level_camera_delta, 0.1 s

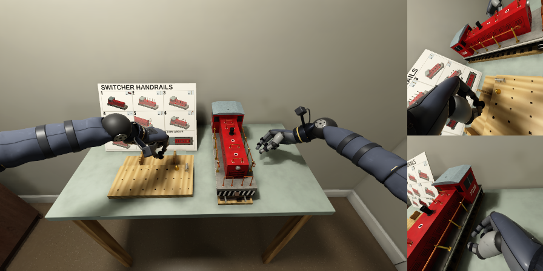R 228 488 485, -74 59 -31, -17 29 94, 4, tips 15 32 125, 16 60 125, 6 43 74, -10 40 66, -21 39 59. L -161 465 438, -9 99 11, -66 2 -75, 3, tips 15 -34 124, 16 -58 126, 7 -46 63, -10 -42 56, -22 -42 51. Base. Camera 1376, 0 65 76, 100 0 0

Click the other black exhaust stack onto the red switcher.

R500500500t500500499i500500500m500500499r500500500l500500500 L520476502500500500497t501490497i501510496m500500500r500500500l500500500 B500500500
